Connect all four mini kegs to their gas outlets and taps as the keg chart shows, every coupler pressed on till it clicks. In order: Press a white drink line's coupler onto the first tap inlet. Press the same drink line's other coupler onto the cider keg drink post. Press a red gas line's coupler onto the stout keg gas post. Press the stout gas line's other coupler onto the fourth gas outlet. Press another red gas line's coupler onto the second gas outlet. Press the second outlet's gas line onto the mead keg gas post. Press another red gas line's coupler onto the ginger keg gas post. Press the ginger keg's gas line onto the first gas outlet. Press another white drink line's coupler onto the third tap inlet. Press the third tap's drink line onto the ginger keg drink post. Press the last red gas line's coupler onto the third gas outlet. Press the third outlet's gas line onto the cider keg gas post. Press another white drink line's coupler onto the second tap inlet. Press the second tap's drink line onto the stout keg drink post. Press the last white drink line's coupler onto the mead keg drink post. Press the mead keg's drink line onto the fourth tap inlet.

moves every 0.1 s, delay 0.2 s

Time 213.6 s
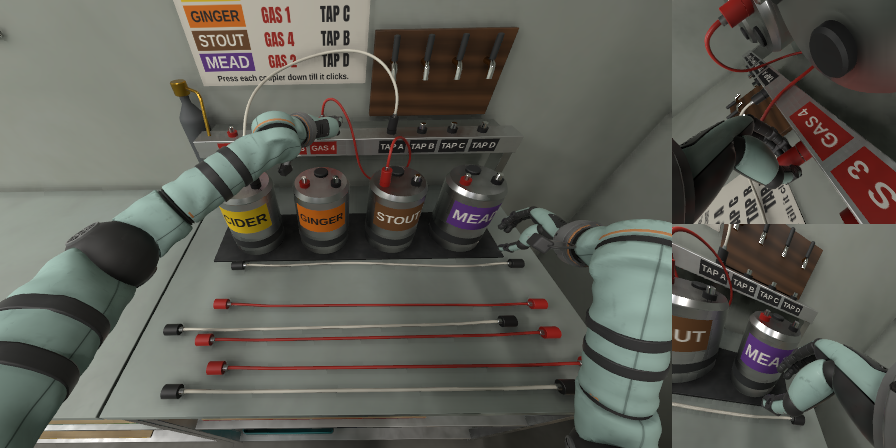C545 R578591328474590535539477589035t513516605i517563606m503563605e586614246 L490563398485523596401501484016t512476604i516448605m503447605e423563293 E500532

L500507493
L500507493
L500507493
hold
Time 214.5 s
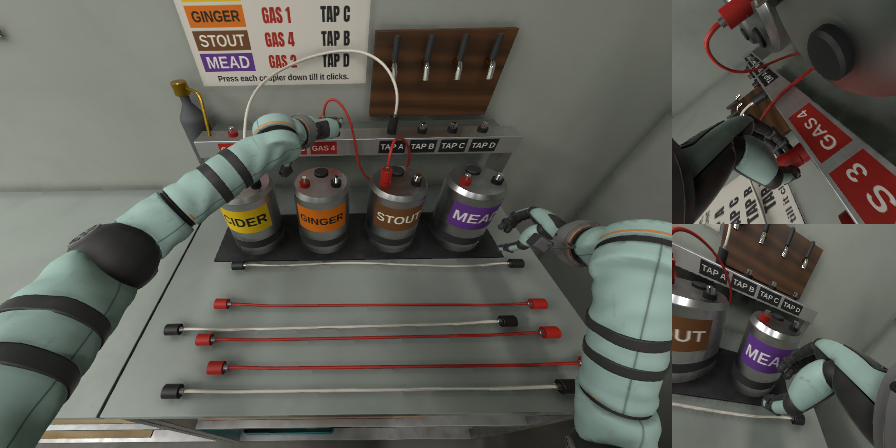C545 R578591328474590535539477589035t513516605i517563606m503563605e586614246 L491563398485523596401501484016t511476604i518448605m504447605e423563293 E500532

hold
R498498498
L501504493499501499500
L501503493
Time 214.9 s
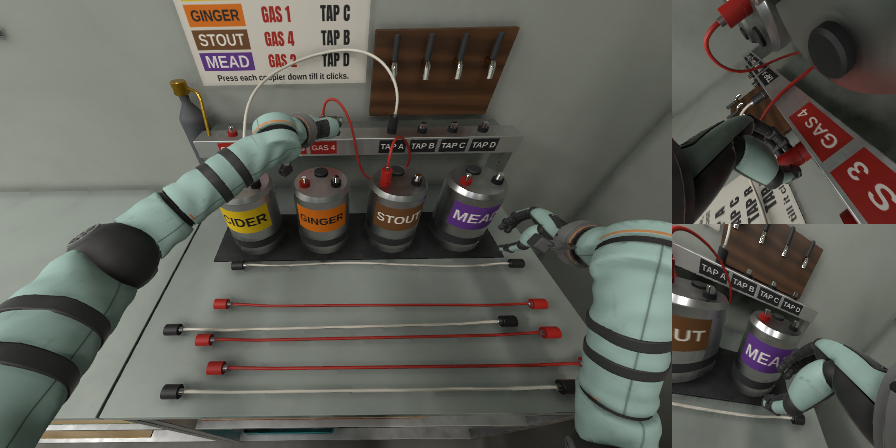C545 R578591328474590535539477589035t513516605i517563606m503563605e586614246 L491563398485522596401501484016t512476604i518448605m504447605e423563293 E500532

L501502493
L501501493
hold
L501500493
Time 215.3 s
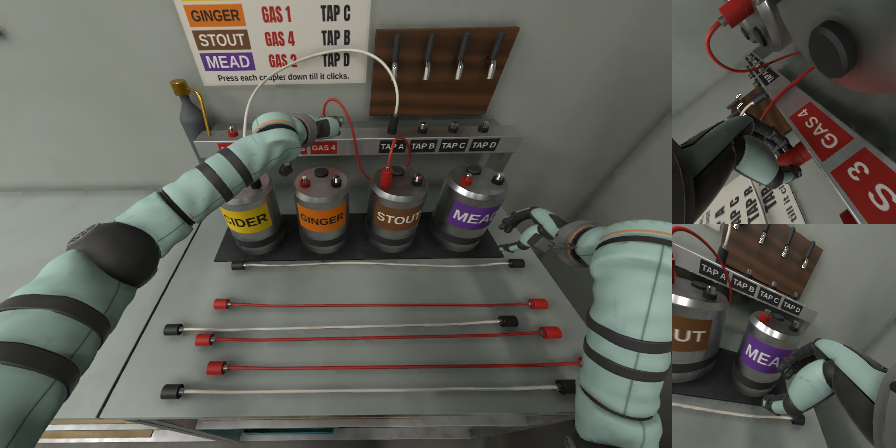C545 R578591328474590535539477589035t513516605i517563606m503563605e586614246 L491563398485522596401501485016t512476604i518449605m504447605e423563293 E500532

hold
L501499492
L501498492
L501498493
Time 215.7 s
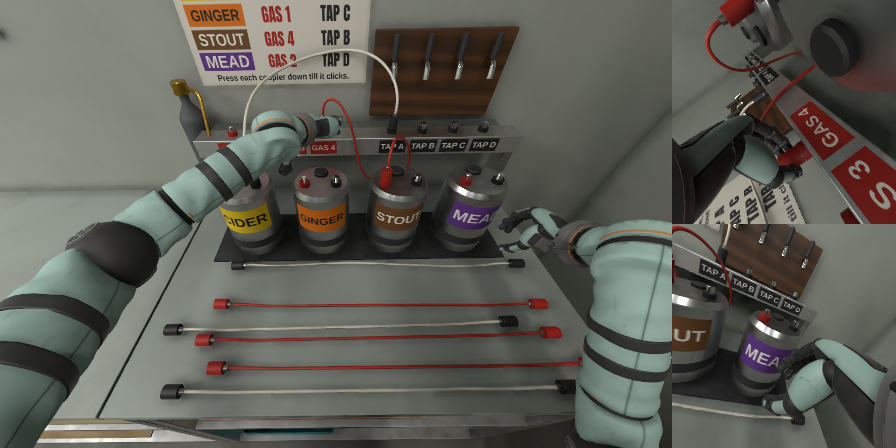C545 R578591328474590535539477589035t513516605i517563606m503563605e586614245 L490563398485522596401501484016t514476604i519448605m504447605e422562292 E500532

hold
hold
hold
Lt501480493i498513495m500505498
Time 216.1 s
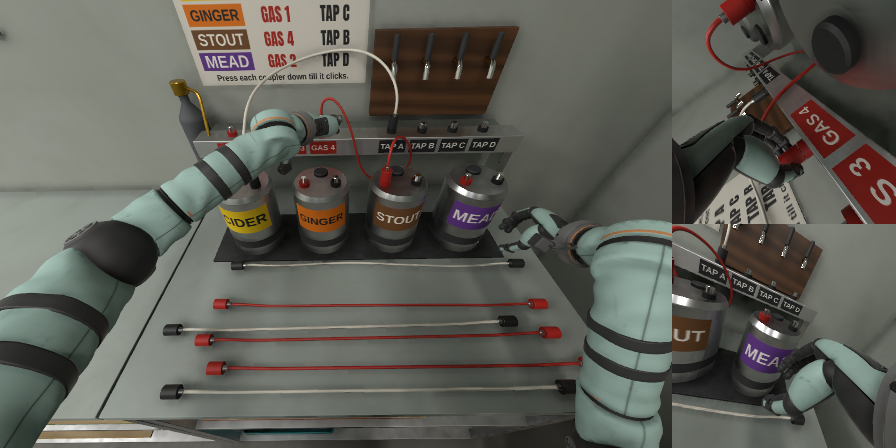C545 R578591328474590535539477589035t513516605i517563606m503563605e586614246 L490562398485523596401501484015t515476604i519448605m504448604e422562293 E500532

Lt500494499i499504499m500502500
L502500491t500501500i500499500m500499500
Lt500501500i501499500m500499500
Lt499502500i501499500m500498500
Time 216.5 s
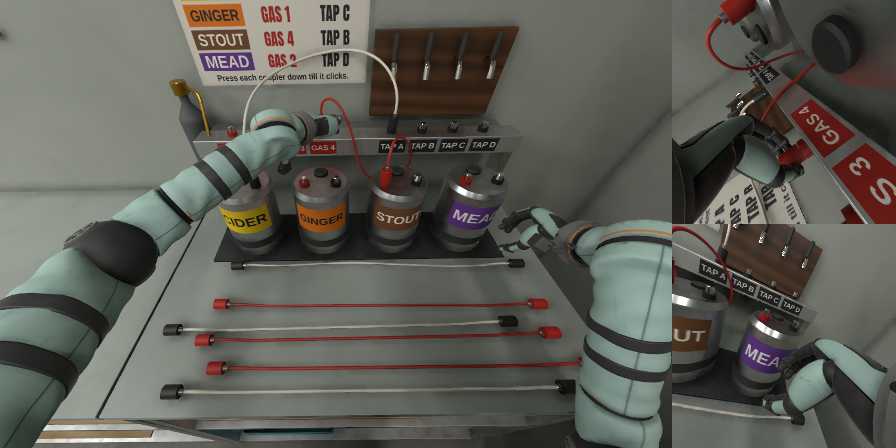C545 R578591328474590535539477589035t513516605i517563606m503563605e586614246 L490562398485523596401501484018t516477605i518446605m504447605e422562293 E500532

L502502493t499502500i500498500m500498500
Lt499505500i500494500m500494500
Lt498507500i499492500m500492500
Lt498505500i499494500
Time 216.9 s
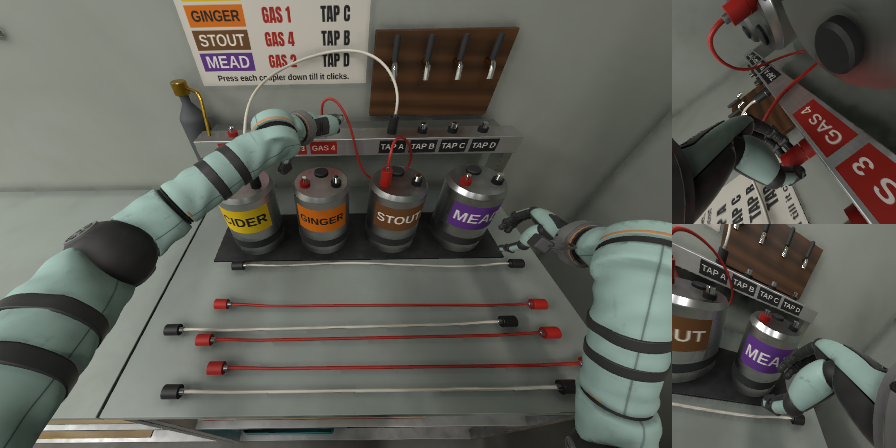C545 R578591328474590535539476589035t513516605i517563606m503563605e586614246 L490562398485522596401501484024t516481605i519443605m504444605e423562293 E500532

Lt498502500
hold
L500503494t499499500m500499500
hold
hold
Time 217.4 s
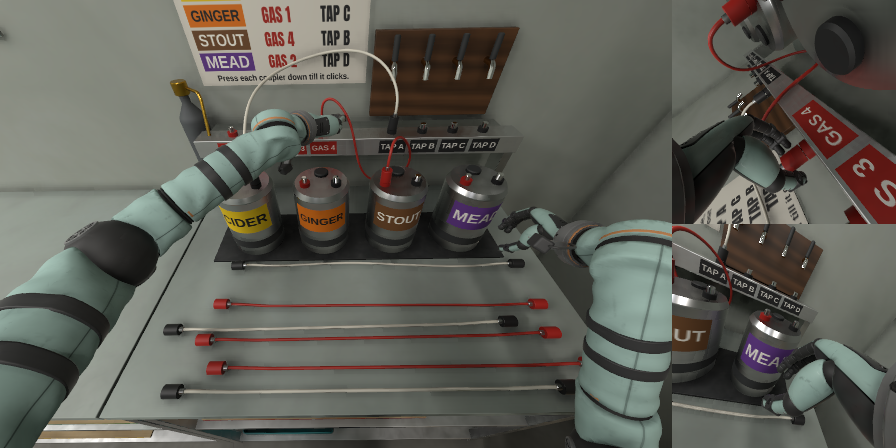C545 R578591328474590535539477589035t513516605i517563606m503563605e586614246 L491562398485522596401501484035t513485605i518437605m504438605e423562293 E500532

R498499498 L501500488
R498499497499499499500 L502497483500500500500
R498499496499499497500 L504493476
R498500496498499497500 L505490470
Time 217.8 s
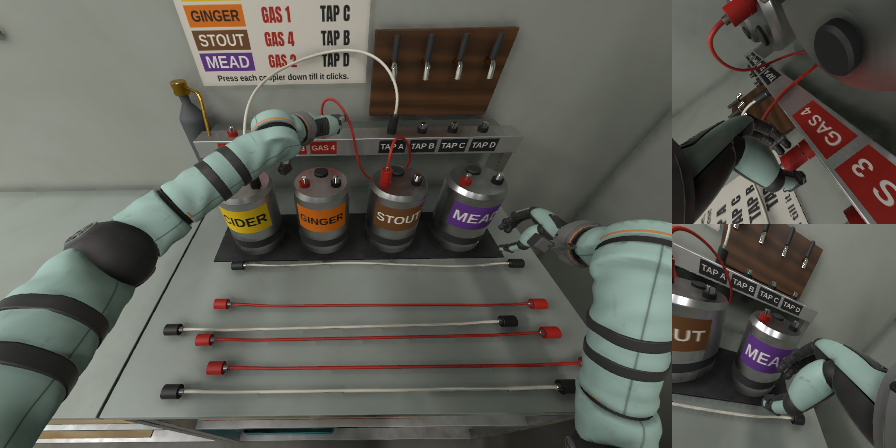C545 R578591328475590535539477589035t513516605i517563606m503563605e586614246 L490562396485522596401501484034t513484605i518437605m504437605e421564292 E500532

R498501496498498497500 L505490467
R499501497498498497500 L504490466
R500501496498498496500 L503491466
R500501496497498496500 L502492467
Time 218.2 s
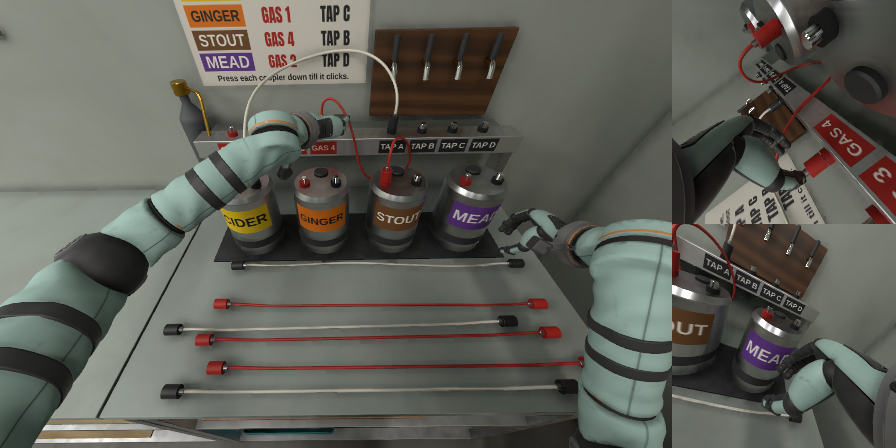C545 R578592327478592532536477590035t513516605i517563606m503563605e587614246 L493557384485522596401501484034t513484605i518437605m504437605e416567291 E500532

R500501496497498496500 L501494469
R500501497498498497500 L500494472499499499500
R501501496498498497500 L498496475498497498500
R501501496498498496500 L497497476497495497500
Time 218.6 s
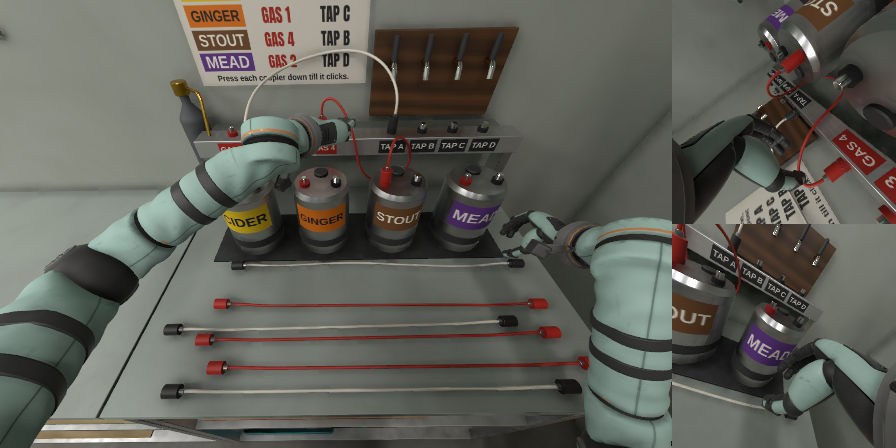C545 R580593326483594528532478592035t513516605i517563606m503563605e589613245 L495554371485522596401501484034t513484605i518437605m504437605e413570289 E500532

R501502496498498496500 L496498476496493495500
R501502496497498496500 L495500476495492494500
R501501496497498496500 L494502476494491494500
R500501496498498497500 L493503476494491494500
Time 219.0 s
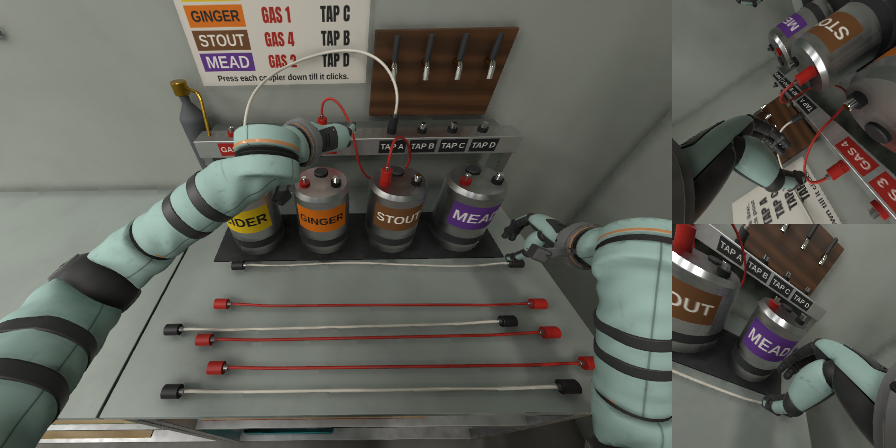C545 R581595325487596525528480594035t513516605i517563606m503563605e591612244 L493553361479528594403505476034t513484605i518437605m504437605e415574288 E500532

R501502495498498497500 L491504477495491494500
R501502495498498496500 L490505477495491494500
R502502495498498496500 L489505478495491494500
R502502495497498496500 L488505480494491494500
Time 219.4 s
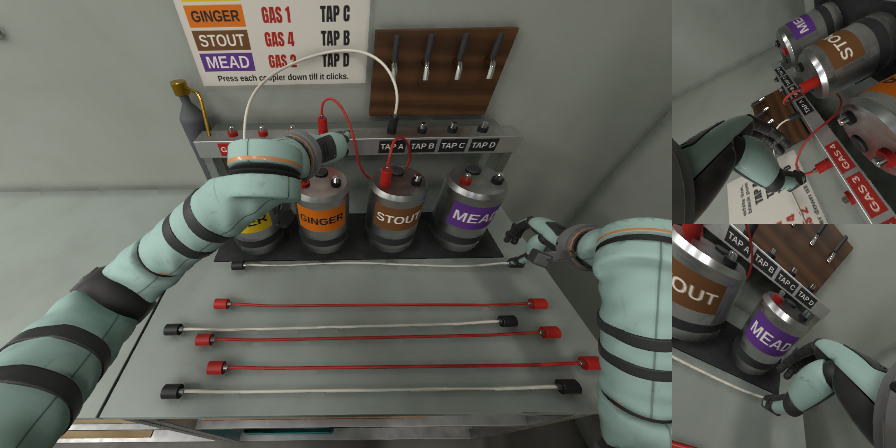C545 R583596324492597521524481595035t513516605i517563606m503563605e593611243 L490554351470537588408511463034t513484605i518437605m504437605e418580286 E500532

R502502496497498497500 L488505481494491494500
R502502496498498497500 L488506480494491494500
R503502495498498496500 L486506481495490494500
R503502495498498496500 L486506482495491494500
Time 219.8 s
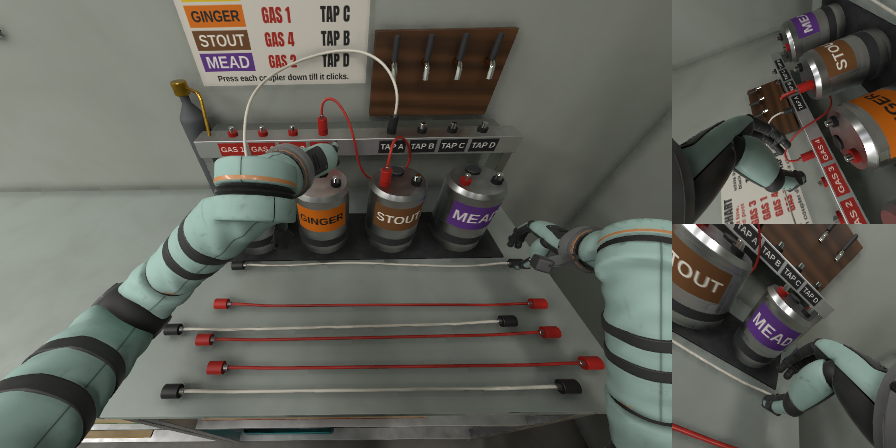C545 R585598322497598517520484597035t513516605i517563606m503563605e595610242 L485557342463547580415516451034t513484605i518437605m504437605e423587284 E500532

R503503496498498497500 L485506483494491494500
R503504496497498497500 L484507485494491494500
R503503496497499496500 L485508486494491494500
R502502495498499496500 L485508487494491495500
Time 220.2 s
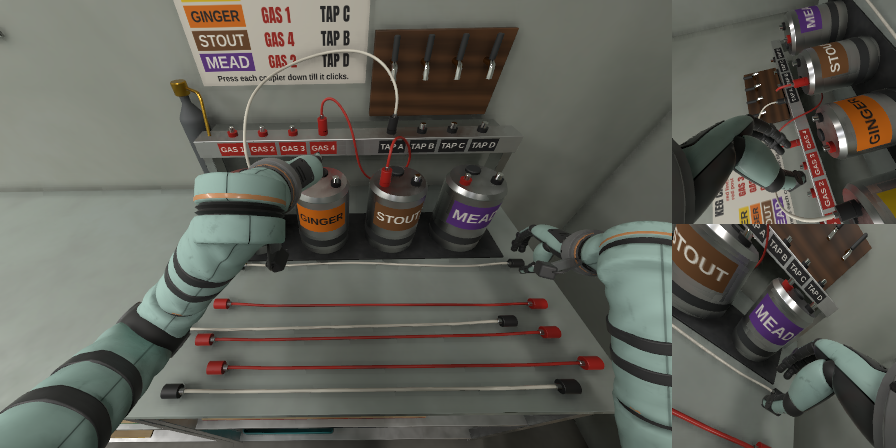C545 R588600321501599514516486598035t513516605i517563606m503563605e597610241 L478560335457557570424519438034t513484605i518437605m504437605e429595280 E500532

R503502495498498497500 L484508489495491495500
R504502495498498497500 L485508490495491494500e507501499
R505503495498498496500 L486511491494491494500e500499501
R507503495498498496500 L485515491494492494500
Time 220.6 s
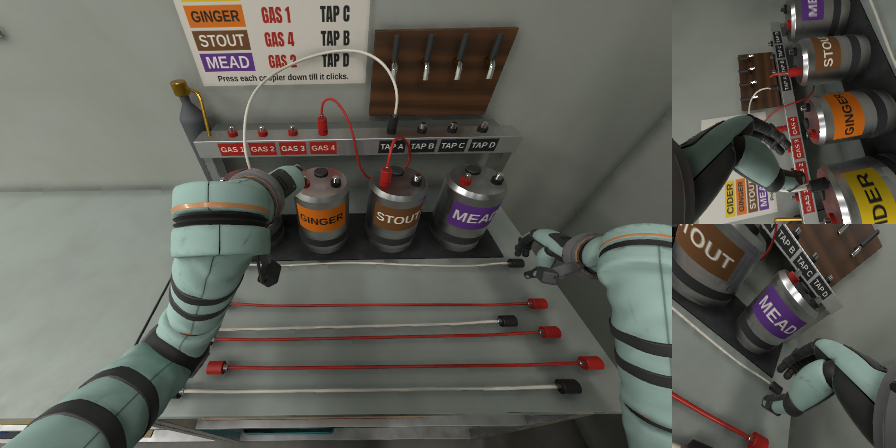C545 R590602320507599511513488599035t513516605i517563606m503563605e598609239 L471564331454566560434520427034t513484605i518437605m504437605e434600276 E500532

R508502494497498496500 L484517491495492494500
R508502494497498496500 L483519492495491494500
R508503494498498497500 L483521492495491495500
R509504494498498497500 L483524492494492495500
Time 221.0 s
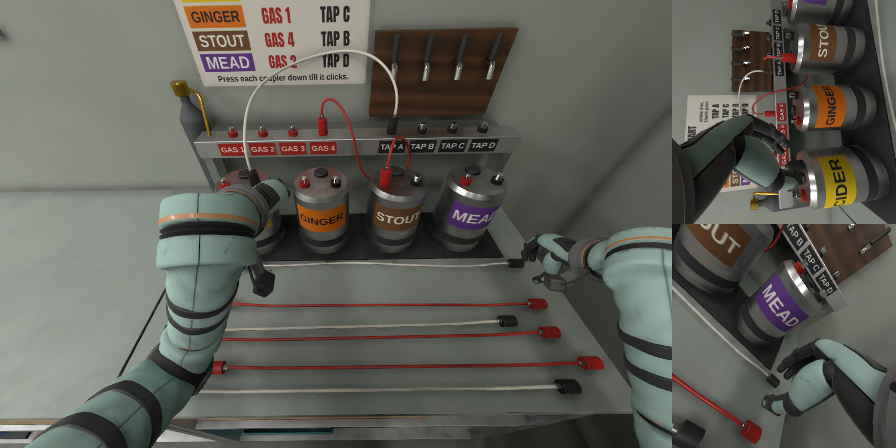C545 R595603318513599508509491599035t513516605i517563606m503563605e601608237 L464571327453574548446520418034t513484605i518437605m504437605e435607270 E500532

R509504495498498496500 L482525492494492494500
R508504496498498496500e498501501 L482525492495491494500e490506492
R508505496498498496500 L482525492495492494500
R507505497498499496500 L482525493495492494500
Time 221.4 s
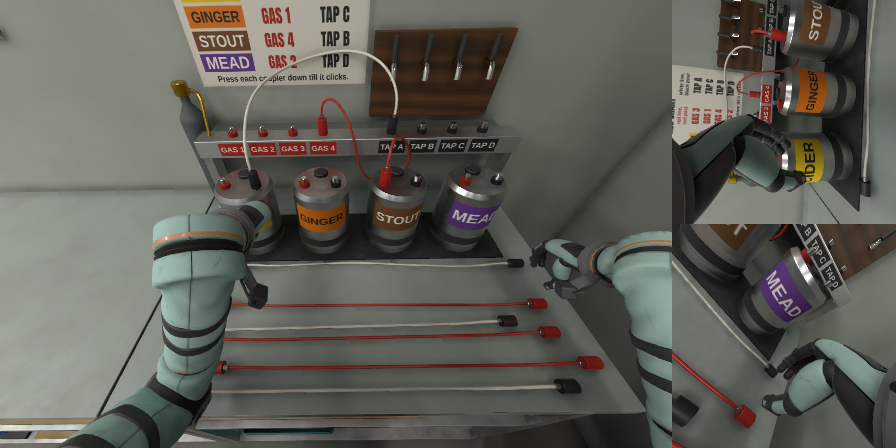C545 R600606316518598505505494600035t513516605i517563606m503563605e602608234 L456582324455582536460517410034t513484605i518437605m504437605e432613262 E500532

R505505497498499497500 L482526493495491494500
R503506497498498497500 L482528493495492494500
R503508496498499497500 L482528493494492494500
R503509496 L481527494494491494500e492503494
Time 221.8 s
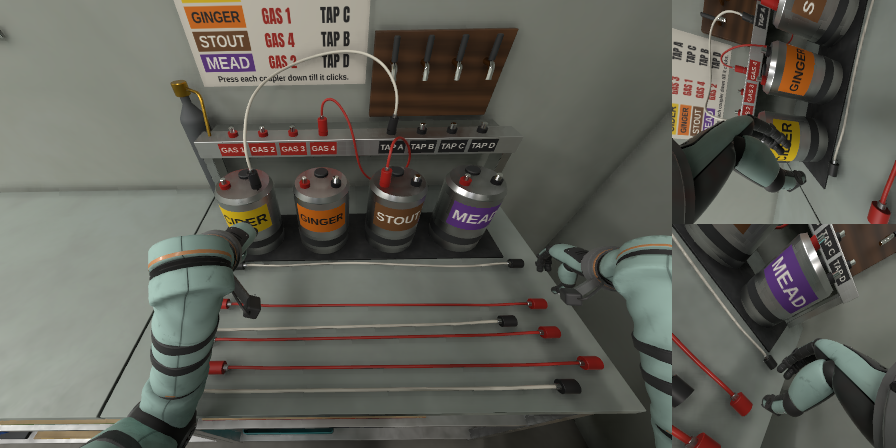C545 R603609316523597503502497600035t513516605i517563606m503563605e602608232 L449594321458588523473513405034t513484605i518437605m504437605e427619253 E500532

R503510497499499499500 L482527494495492494500
R502511497 L483526494495492494500
R501512497 L483526495495491494500
R501512498500500499500 L483526495495492494500
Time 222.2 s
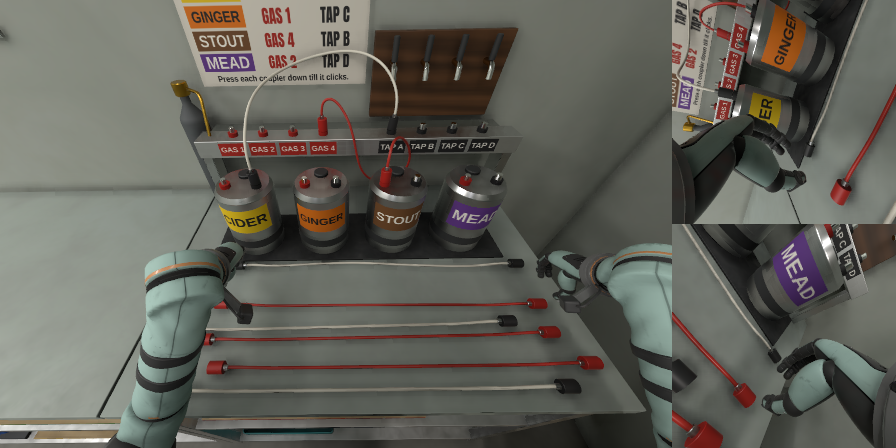C545 R606613315525597501501499600035t513516605i517563606m503563605e602610229 L442606318464593511486507401034t513484605i518437605m504437605e422622245 E500532

R500511498 L484524496496493495500
R499510497499499499500 L486520497496494496500
R499507497 L489514498497495496500
R499505498 L493510499
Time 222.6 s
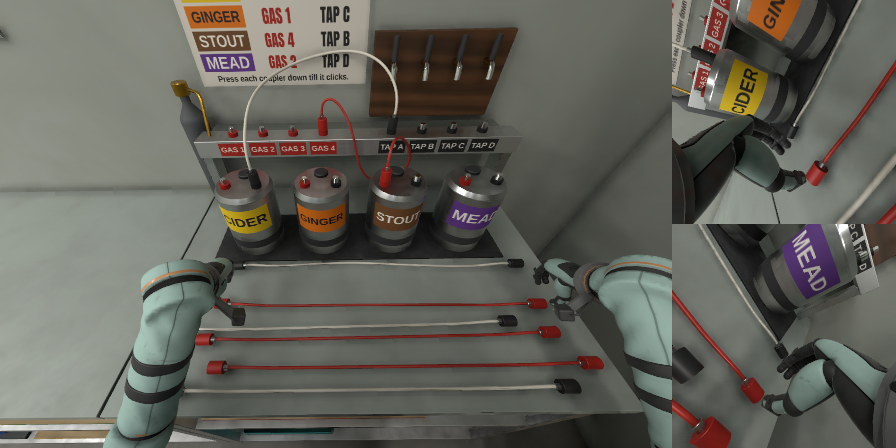C545 R607619314526596501500499600035t513516605i517563606m503563605e601611226 L435617317471596501499500400034t513484605i518437605m504437605e419623239 E500532

R499502498 L497505499499499499500e509499510
L498502499
hold
hold
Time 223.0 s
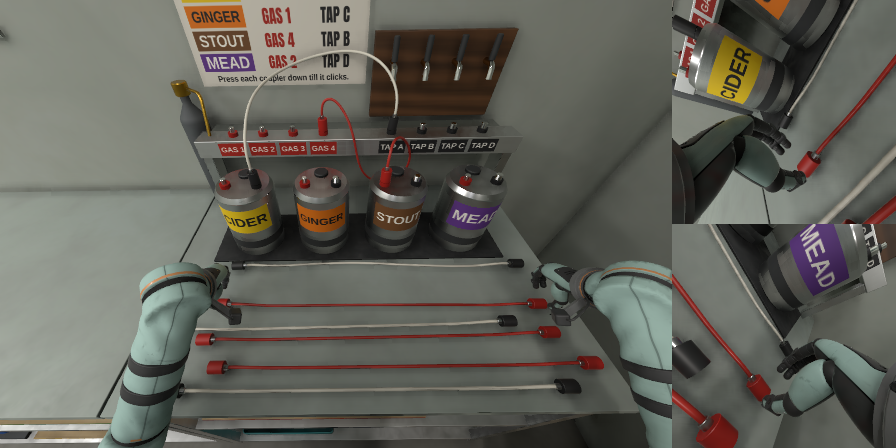C545 R607621314527596500500500600035t513516605i517563606m503563605e601611225 L433620316474597497502497400034t513484605i518437605m504437605e419624238 E500532

R497502498 L498504498
R497505498 L498507499
R497509498 L498511499501500499500
R497512498e493505504 L498515499
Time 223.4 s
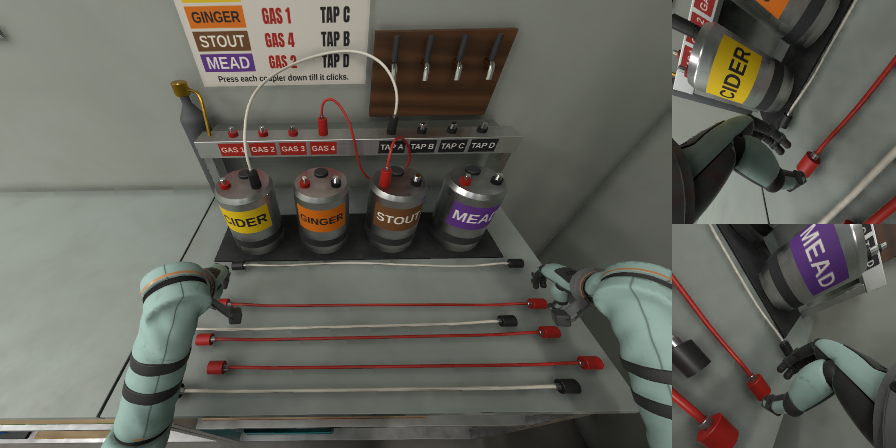C545 R607622314527596500500500600035t513516605i517563606m503563605e600612224 L433621316474596497502497400034t513484605i518437605m504437605e418624237 E500532

R497512498 L498517499
R497511497 L497515499
R498509498 L498511498
R499506498 L498507498
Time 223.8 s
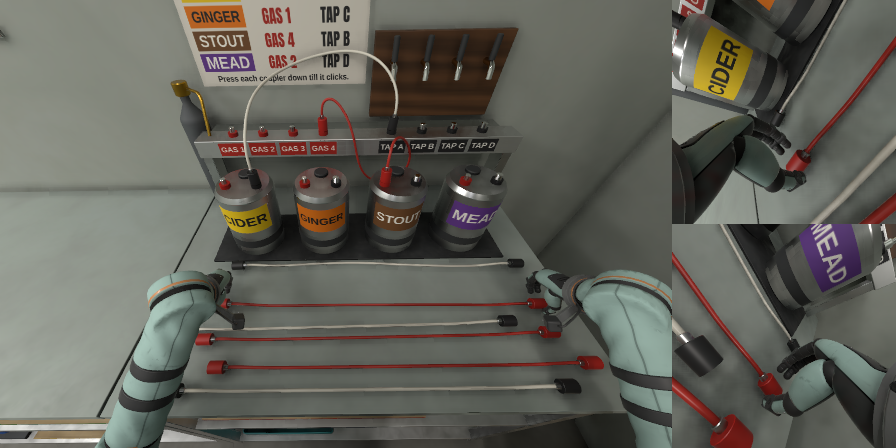C545 R607627314527596500500500600035t513516605i517563606m503563605e597614222 L433627317474597498502498400034t513484605i518437605m504437605e414624233 E500532

hold
R498500499
hold
hold
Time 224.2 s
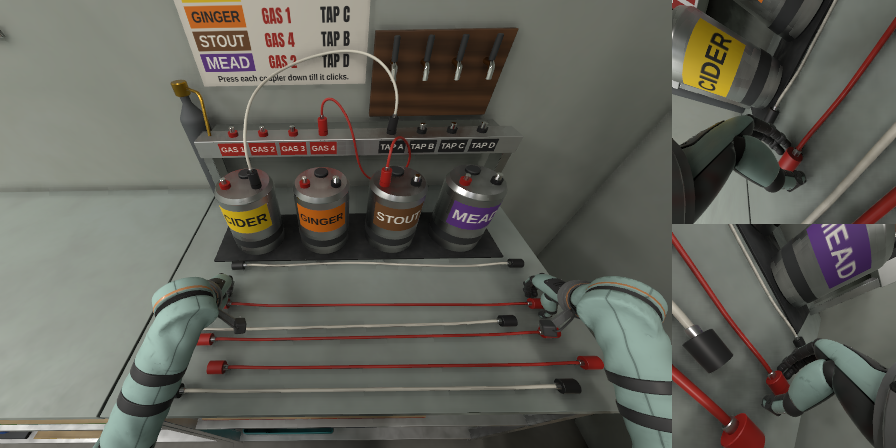C545 R607629313527596500500500600035t513516605i517563606m503563605e597615221 L432630316474597498502498400034t513484605i518437605m504437605e413624232 E500532

hold
R499500499t499505500i500493500m500495500 L498501500t500494500i500505500m500505500
R499500500 L498501501
R499500500t500505500i500493500m500495500 L498502501t500494500i500505500m500505500
Rt500505500i500493500m500495500 Lt500495500i500505500m500505500
Rt500504500i500493500m500495500 Lt500495500i500505500m500505500
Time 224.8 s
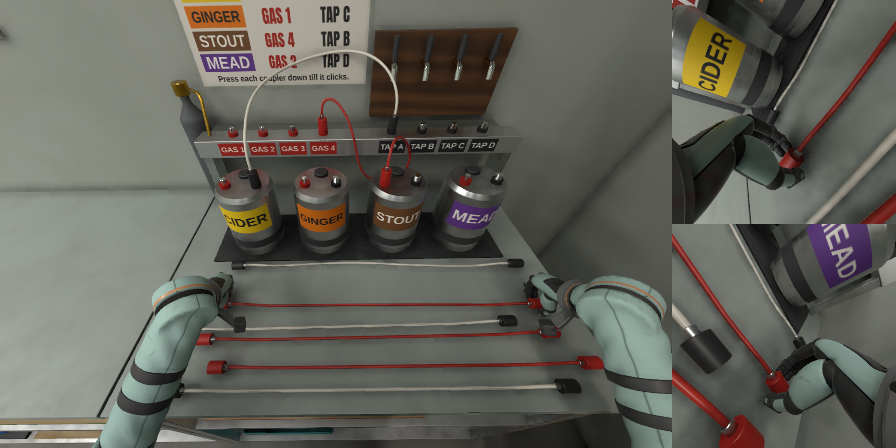C545 R607630314527596500500500600025t513520605i517556606m503558605e597614222 L432630317474597498502498400024t513479605i518442605m504442605e413624233 E500532

Rt500502500m500495500 Lt500495500i500505500m500505500
Rt500499500i500498499m500495500 Lt500497499i500502499m500501499
Rt500505499i500494498m500499499 Lt500491497i499505498m500502499
Rt501513497i500491497m500499499 Lt501485495i499509497m500504498
